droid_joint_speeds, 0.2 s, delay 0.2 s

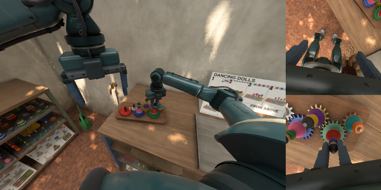R joints 62 49 -61 95 72 -98 43, 487 -273 120, 0 0 -100, -5 -100 0, 20. L joints 110 12 -75 97 -67 106 -89, 353 -14 376, 0 0 -100, 0 -100 0, 110. Torso joints 470. Base. Camera 109 -34 550, 72 -30 -62, -39 -92 0

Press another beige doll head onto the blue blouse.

[0.00, -0.01, 0.00, -0.02, 0.01, -0.01, -0.01, 0.68, 0.00, 0.00, 0.00, 0.00, 0.00, 0.00, 0.00, 0.00, 0.001, 0.000, 0.000, 0.00]
